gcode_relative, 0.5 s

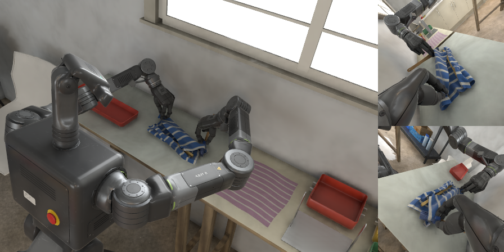R 588 -122 831, 0 0 -100, -23 97 0, 6, tips 13 37 125, 24 58 126, 6 58 126, -10 43 55, -22 42 51. L 617 119 822, 0 -7 -100, 10 99 -7, 0, tips 12 -44 124, 25 -50 125, 7 -55 128, -10 -43 55, -22 -42 51. Base. Camera -319 -608 1757, 65 41 -64, 58 -81 7

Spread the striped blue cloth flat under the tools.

T1 G91 G1 X1.4 Y1.0 Z-13.5 A0.5 B-0.1 C0.0 S0.0
T1 M100 (thumb) -0.7 -1.4 0.2
T1 M100 (index) 0.7 1.8 1.1
T1 M100 (middle) 0.5 1.1 0.1
T1 M100 (ring) 0.1 -0.2 1.4
T2 G91 G1 X0.9 Y-3.2 Z-1.2
T2 M100 (thumb) -0.4 2.6 0.8
T2 M100 (index) 0.6 -1.4 0.2
T2 M100 (middle) 0.2 -1.3 0.6
T2 M100 (ring) 0.3 1.4 2.3
T2 M100 (little) 0.4 0.9 1.5
